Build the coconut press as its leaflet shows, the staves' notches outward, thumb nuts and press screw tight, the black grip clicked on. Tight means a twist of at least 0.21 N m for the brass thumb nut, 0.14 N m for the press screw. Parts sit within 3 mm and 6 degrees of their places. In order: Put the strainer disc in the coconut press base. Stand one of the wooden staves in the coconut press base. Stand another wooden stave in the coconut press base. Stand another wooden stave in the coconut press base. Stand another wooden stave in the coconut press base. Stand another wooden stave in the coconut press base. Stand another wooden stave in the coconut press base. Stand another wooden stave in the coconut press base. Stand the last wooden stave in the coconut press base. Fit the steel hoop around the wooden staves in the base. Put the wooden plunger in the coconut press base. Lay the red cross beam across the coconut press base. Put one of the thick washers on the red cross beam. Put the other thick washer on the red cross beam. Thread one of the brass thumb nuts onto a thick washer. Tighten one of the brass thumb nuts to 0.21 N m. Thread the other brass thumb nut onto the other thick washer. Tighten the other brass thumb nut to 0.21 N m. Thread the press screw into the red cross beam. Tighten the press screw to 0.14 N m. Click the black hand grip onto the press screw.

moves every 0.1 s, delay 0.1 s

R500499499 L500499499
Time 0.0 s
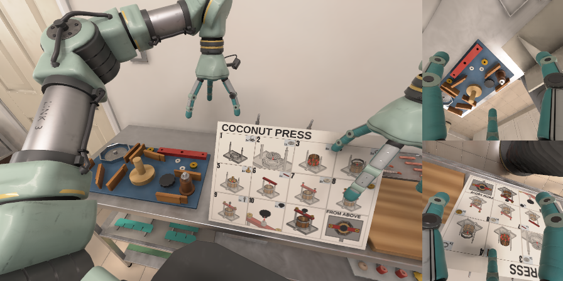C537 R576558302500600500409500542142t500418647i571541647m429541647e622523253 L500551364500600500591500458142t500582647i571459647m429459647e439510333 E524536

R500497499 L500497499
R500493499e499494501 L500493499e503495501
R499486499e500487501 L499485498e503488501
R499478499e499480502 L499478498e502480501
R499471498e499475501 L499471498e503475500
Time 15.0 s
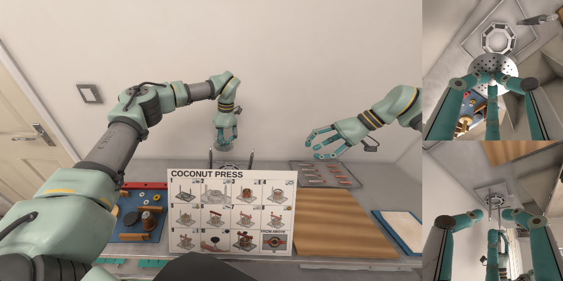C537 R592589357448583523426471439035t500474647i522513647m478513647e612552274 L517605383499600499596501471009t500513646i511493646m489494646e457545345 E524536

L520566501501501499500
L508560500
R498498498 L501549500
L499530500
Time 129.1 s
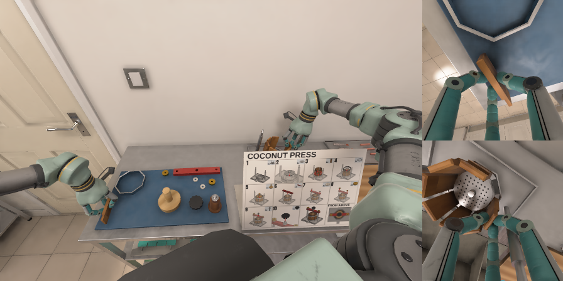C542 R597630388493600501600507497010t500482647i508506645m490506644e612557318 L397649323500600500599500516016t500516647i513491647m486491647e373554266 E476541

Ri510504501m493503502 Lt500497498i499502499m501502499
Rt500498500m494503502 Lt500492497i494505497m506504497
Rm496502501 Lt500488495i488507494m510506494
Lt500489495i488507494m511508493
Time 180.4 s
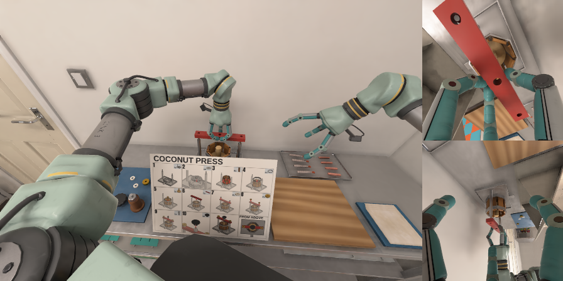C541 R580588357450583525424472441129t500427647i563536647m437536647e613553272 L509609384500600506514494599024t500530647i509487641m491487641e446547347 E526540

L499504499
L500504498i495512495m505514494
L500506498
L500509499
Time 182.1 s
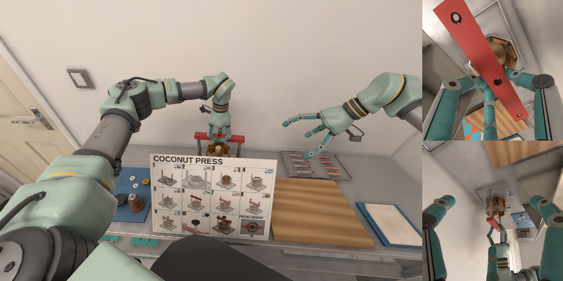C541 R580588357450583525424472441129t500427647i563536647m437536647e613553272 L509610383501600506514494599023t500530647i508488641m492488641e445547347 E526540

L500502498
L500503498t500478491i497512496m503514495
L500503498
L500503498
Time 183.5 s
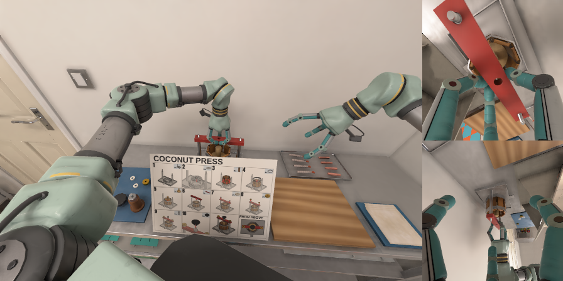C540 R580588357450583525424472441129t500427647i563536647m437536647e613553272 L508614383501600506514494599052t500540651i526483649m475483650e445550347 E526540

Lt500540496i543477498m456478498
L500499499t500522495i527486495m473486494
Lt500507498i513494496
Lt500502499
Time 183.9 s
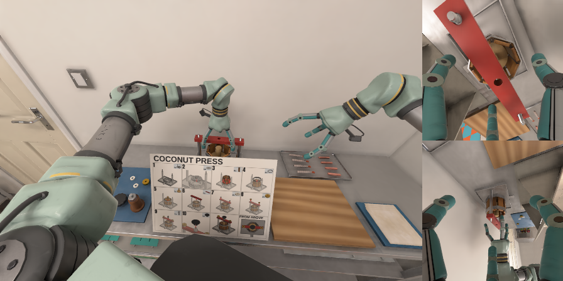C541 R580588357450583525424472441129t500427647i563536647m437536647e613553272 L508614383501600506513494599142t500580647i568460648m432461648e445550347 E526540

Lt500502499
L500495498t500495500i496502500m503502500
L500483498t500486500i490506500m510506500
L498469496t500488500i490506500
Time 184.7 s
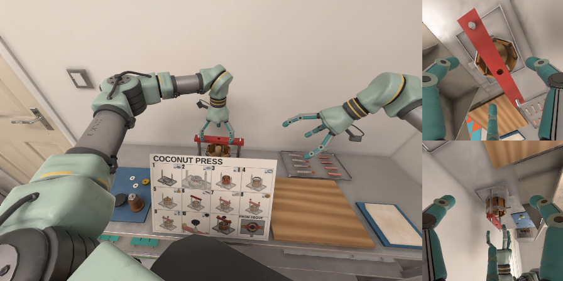C541 R580588357450583525424472441129t500427647i563536647m437536647e613553272 L503600381501600506513494599112t500565647i555468646m445468647e436540345 E526540

L432489479t500494500i489506500m510506500
L429490478498499500500t500492500i489506500m510506500
L429490478t500492500i489506497m510506499
L431490476498499501500t500492500i490506493m510506495
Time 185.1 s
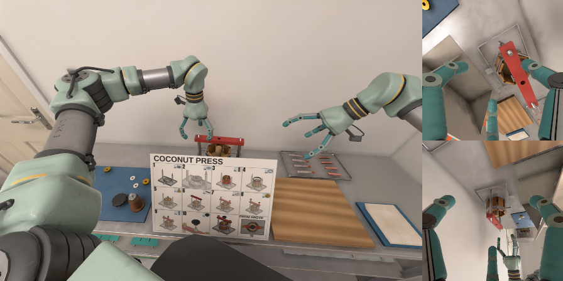C541 R580588357450583525424472441129t500427647i563536647m437536647e613553272 L480595375501600505512495599087t500557647i542476646m457475647e414540338 E526540

L434491477498499501500t500492500i489507489m510506491
L435492477498498501500t500492500i489506490m512507488
L434496478t500488494i490506493m510506491
L433501478t500488490i492505497m509505495
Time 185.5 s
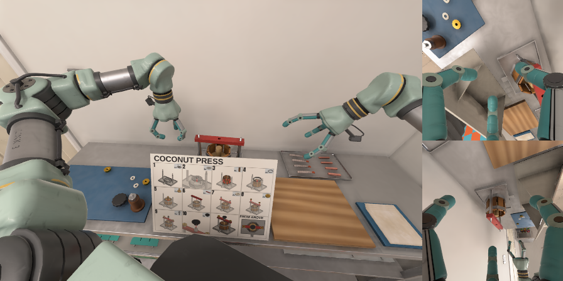C540 R580588357450583525424472441129t500427647i563536647m437536647e613553273 L456593367501600503510497599057t500546646i527484635m471484636e394542326 E526540

L433507477499499501500t500488488m507504498
L434515477498499501500t500489491
L439526478t500491496
L446537480498499500500t500493499
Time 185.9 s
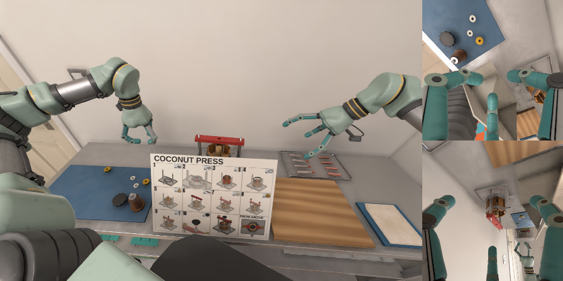C540 R580588357450583525424472441129t500427647i563536647m437536647e614553273 L433596360500600502509498600036t500530633i521488633m479488633e379549311 E526540

L456549483i499500500
L465557486t500503501i493504497m506503497
L474563490500499501500t500498500i499500500m500499500
L480566493t500498499i501499500m499499500
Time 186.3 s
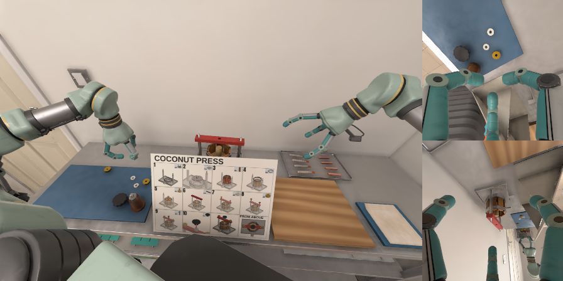C540 R580588357450583525424472441129t500427647i563536647m437536647e614553273 L418614355501600500508500600029t500527634i518490632m482490631e371557300 E526540

L487567496i503498501m497499501
L492565498
L497555499m499500501
L499542499
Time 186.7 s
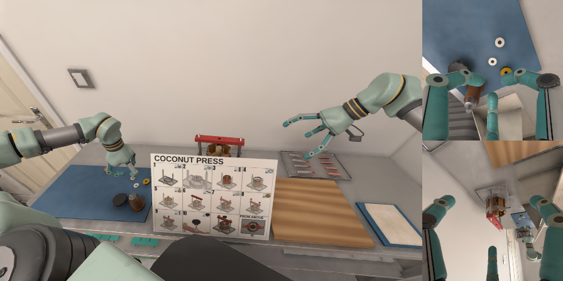C540 R580588357450583525424472441129t500427647i563536647m437536647e614553273 L413638354500600500508500600030t500524632i520488632m480489632e372558301 E526540

L501523498
L500509498
hold
hold
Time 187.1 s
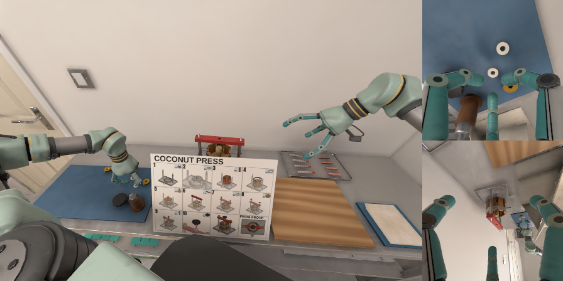C540 R580588357450583525424472441129t500427647i563536647m437536647e614553273 L413647354500600500508500600031t500524632i520488632m479488633e373558303 E526540

hold
L502507499
L503515499
L503521499
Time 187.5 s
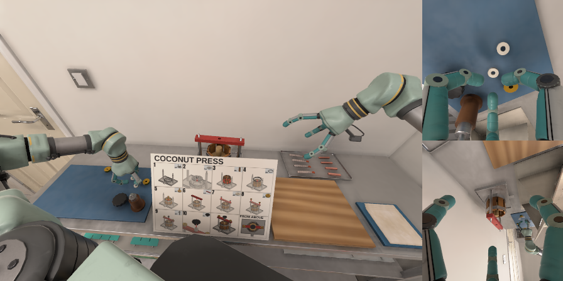C540 R580588357450583525424472441129t500427647i563536647m437536647e614553273 L413649354500600500508500600031t500524632i520488632m479488633e374558304 E526540

L502519499500500500500
L500517499
L500515499
hold
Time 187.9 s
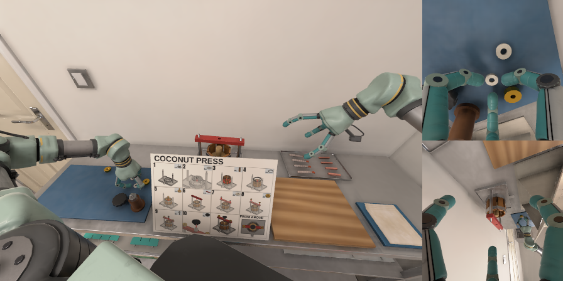C540 R580588357450583525424472441129t500427647i563536647m437536647e614553273 L413655354500600500508500600031t500524632i520488632m479488633e376559307 E526540

L500504499
hold
hold
hold
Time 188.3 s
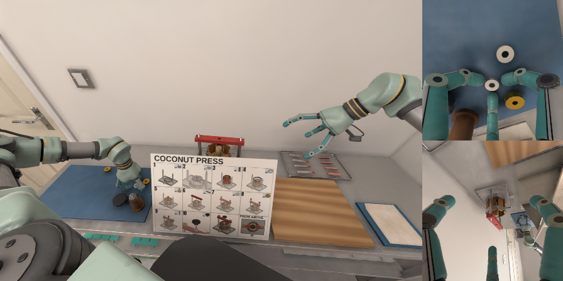C540 R580588357450583525424472441129t500427647i563536647m437536647e613553273 L413657355500600500508500600031t500524632i520488632m480488632e376559308 E526540

Lt500496501i497502501m503502501
Lt500492501i493504501m507504501
Lt500498499i497502499m503502499
Lt500496498i495503497m506503497
Lt500497498i495503497m505503497
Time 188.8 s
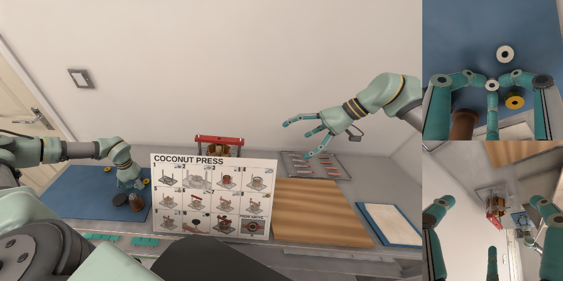C540 R580588357450583525424472441129t500427647i563536647m437536647e613553273 L413657355500600500508500600021t500519632i516491632m484491632e376559308 E526540

hold
Li497501499m503501499
hold
hold
L501483498
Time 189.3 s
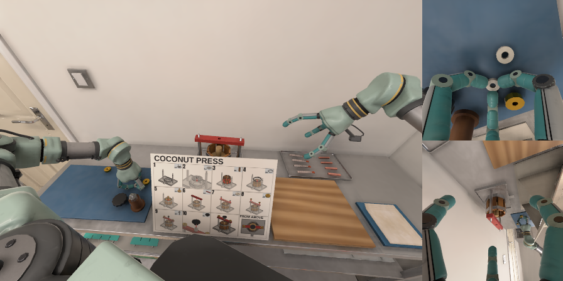C540 R580588357450583525424472441129t500427647i563536647m437536647e613553273 L413657355500600500508500600018t500517631i514492631m485492631e376559308 E526540

L501465498
L500443498i497502499m503502499
L498431497t500497499i496503498m504503498
L498426497
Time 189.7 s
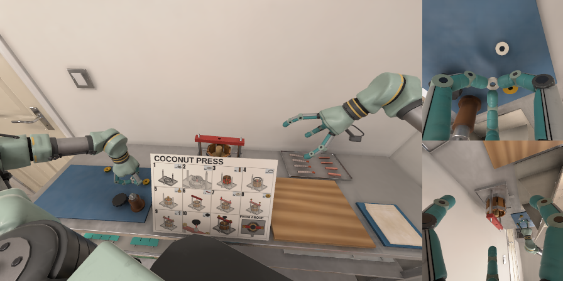C541 R580588357450583525424472441129t500427647i563536647m437536647e614553273 L413642354500600500508500600017t500517632i514492631m486492631e372558301 E526540

L500426497
L503427500499501500500
L507427502
L515427505
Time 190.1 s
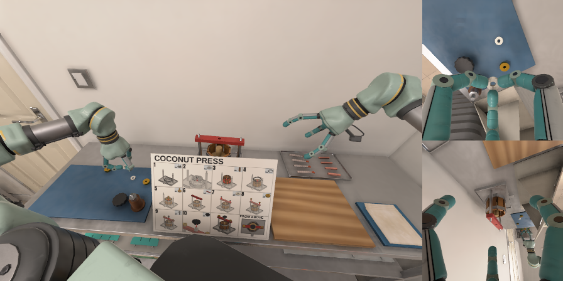C540 R580588357450583525424472441129t500427647i563536647m437536647e614553273 L413617355500600500508500600017t500517632i514492631m486492631e370556298 E526540

L526430507
L541439510
L554452513e532478546
L565469515e538475550
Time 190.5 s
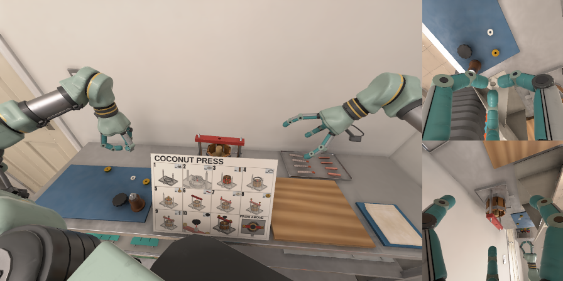C540 R580588357450583525424472441129t500427647i563536647m437536647e614553273 L428594359500600500509500600017t500517632i514492631m486492631e377552309 E526540

L570482515
L571494515
L571501515500501500500
L570504515
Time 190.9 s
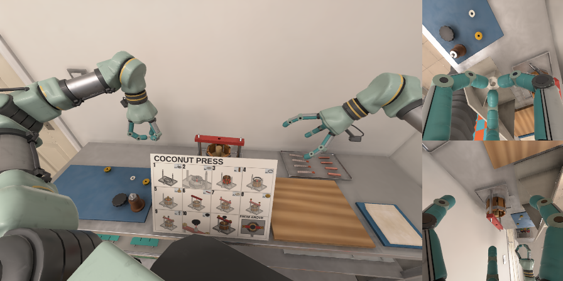C541 R580588357450583525424472441129t500427647i563536647m437536647e613553273 L449592364500600500509501600017t500517632i514492631m486492631e392545325 E526540

L570505515
L571506515
L572507515
L572507515
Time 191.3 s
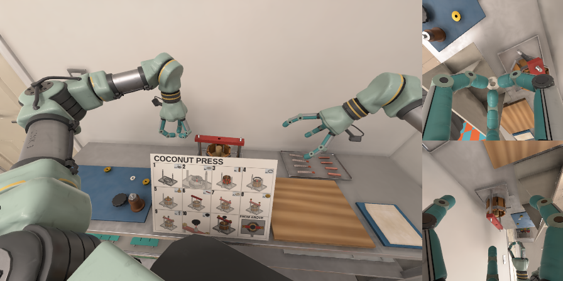C541 R580588357450583525424472441129t500427647i563536647m437536647e613553273 L474594369499600499509501600017t500517632i514492631m486492631e412543338 E526540

L572506514
L572506514
L572506514
L573507515
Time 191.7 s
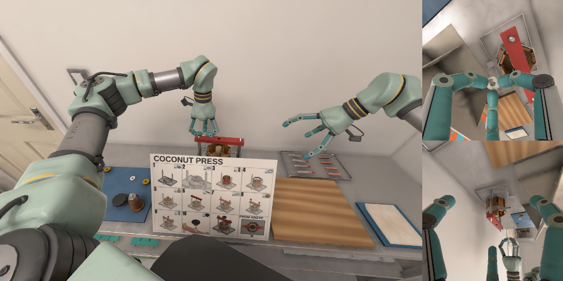C541 R580588357450583525424472441129t500427647i563536647m437536647e613553272 L499597375499600499509501600017t500517632i514492631m486492631e435544345 E526540

L574508515501501500500
L574508515
L569510513
L551516510
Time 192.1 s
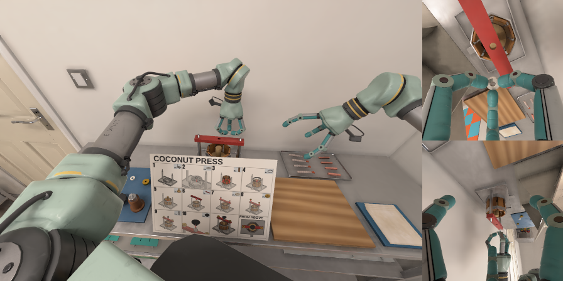C541 R580588357450583525424472441129t500427647i563536647m437536647e613553272 L525600380499600499510501599017t500517632i514492631m486492631e463545346 E526540

L530520506t500496497i497502498
L511516503
L501508501501500499500
hold
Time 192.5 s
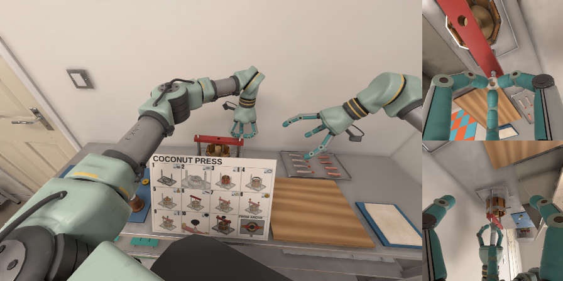C541 R580588357450583525424472441129t500427647i563536647m437536647e613553272 L533606382499600500510501599017t500517632i514492631m486492631e472548345 E526540

hold
hold
hold
hold
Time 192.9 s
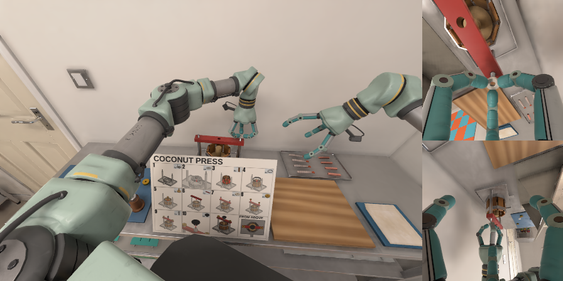C541 R580588357450583525424472441129t500427647i563536647m437536647e613553272 L533606382500600500510500599017t500517632i514492631m486492631e472549345 E526540

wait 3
L498499498
L497499499
L497500499
L497502500
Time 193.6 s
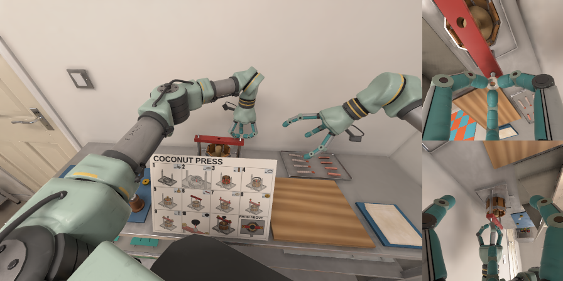C541 R580588357450583525424472441129t500427647i563536647m437536647e613553272 L532606382500600500510500599017t500517632i514492631m486492631e471549345 E526540

L498504499
L499505499
L499505498
L499505498
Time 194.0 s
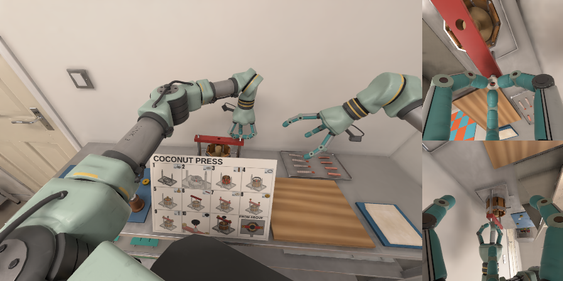C541 R580588357450583525424472441129t500427647i563536647m437536647e613553272 L532608382500600500510500599017t500517632i514492631m486492631e471550345 E526540

L499505499
L499506500
L499506500
L498506499
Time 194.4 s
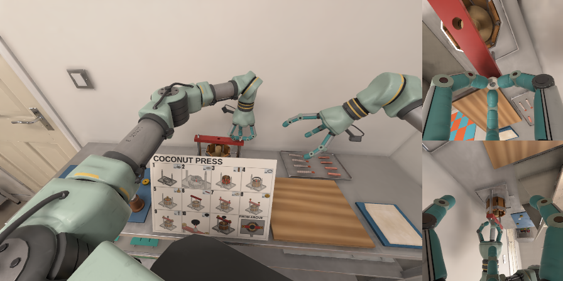C541 R580588357450583525424472441129t500427647i563536647m437536647e613553272 L532610383500600500510500599017t500517632i514491631m486492632e471551345 E526540

L498505499
hold
hold
hold
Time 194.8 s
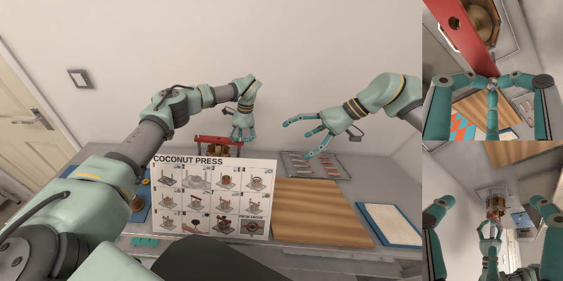C541 R580588357450583525424472441129t500427647i563536647m437536647e613553272 L532612383500600500510500599017t500517631i514491631m486491632e471552345 E526540

Li498503499m502503499
L498498499t500499500i499501500m501501500
Lt500501500i501499500m499500500
L498495498t500503500i502498500m498499499
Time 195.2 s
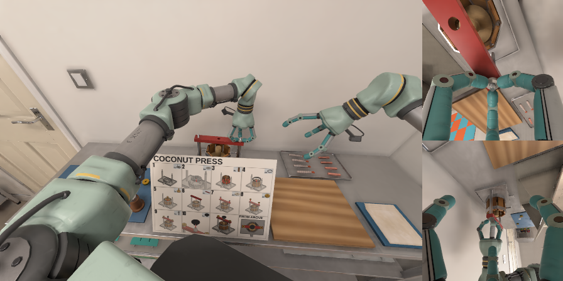C541 R580588357450583525424472441129t500427647i563536647m437536647e613553272 L532612383500600500510500599017t500516631i514492632m485491632e471552345 E526540

L499483498t500504500i504498500m497498499
L497467498t500505500i504498500m497498500
L488451496t500504501i504498501m497498501
L474446493
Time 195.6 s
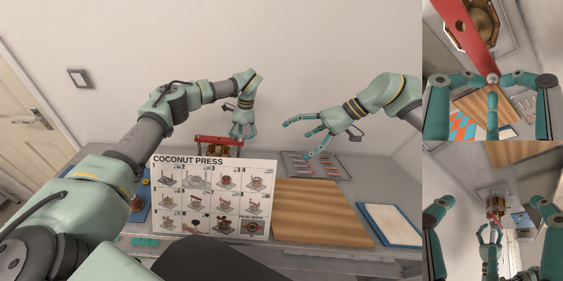C541 R580588357450583525424472441129t500427647i563536647m437536647e613553272 L531603383500600500510500599027t500522632i518489632m482489632e470546345 E526540

L454463490
L438487489m499499500
L428509488i501500500
L426517488
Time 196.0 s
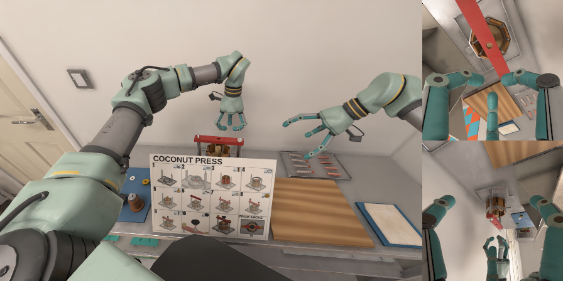C540 R580588357450583525424472441129t500427647i563536647m437536647e613553272 L512595380500600501510499599030t500523632i520488632m480488632e449542347 E526540

L428521488
L430521488e435519489
L430522488499499500500
L428522488
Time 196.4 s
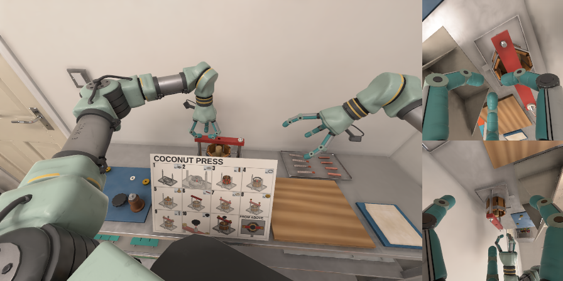C541 R580588357450583525424472441129t500427647i563536647m437536647e613553272 L488603376500600500510500599030t500523632i520488632m480488632e425547343 E526540

L427523488
L428523488
L428523488
L428523488
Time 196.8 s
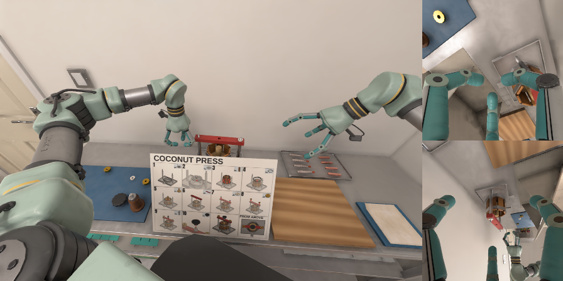C541 R580588357450583525424472441129t500427647i563536647m437536647e613553272 L462612373500600500510500600030t500523632i520488632m480488632e403552334 E526540

L428524487
L429524487
L429524488
L430523489
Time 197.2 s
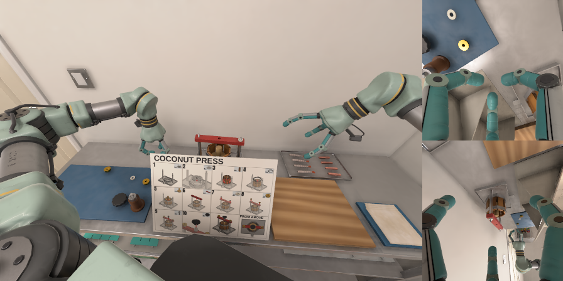C540 R580588357450583525424472441129t500427647i563536647m437536647e614553273 L434622369500600499510501600030t500523632i520488632m480488632e386556320 E526540

L429523489
L430525489
L438534489
L450544490501499500500
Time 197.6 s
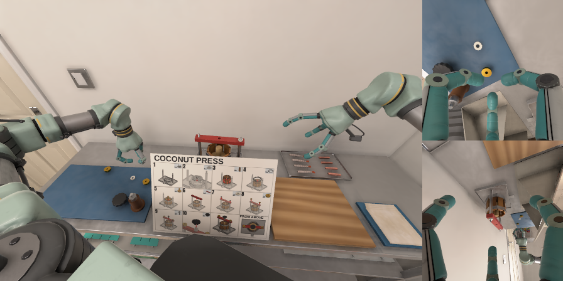C540 R580588357450583525424472441129t500427647i563536647m437536647e614553273 L413630367500600499510501600030t500523632i520488632m480488632e376557308 E526540

L469548492
L485543495
L497527497
L500512498
